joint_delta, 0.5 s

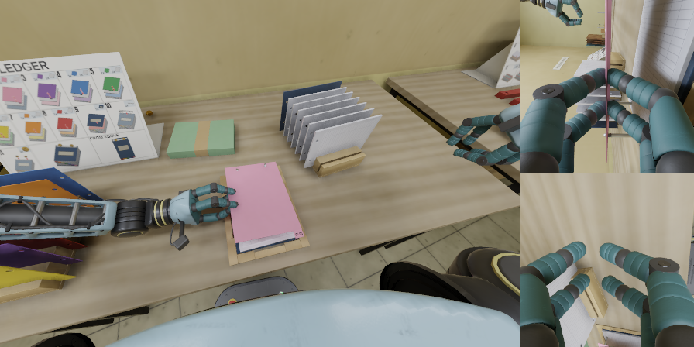R joints 63 130 -50 121 -68 79 7, 304 -505 171, 31 -5 -95, -94 15 -31, 12, tips 19 -27 131, 19 1 127, -19 2 127, -19 -27 131. L joints -65 129 25 130 58 43 12, 332 20 71, 6 -100 -4, -5 3 -100, 0, tips 19 5 130, 19 -6 130, -19 -6 130, -19 5 130. Torso joints 605. Base. Camera 124 -14 446, 59 -10 -80, -18 -98 0

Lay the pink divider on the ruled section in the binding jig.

R500500500500500500500501i500500500m500500500r500500500 L518508490505504484528500t500481489i500533474m500533475r500469478 B500500500
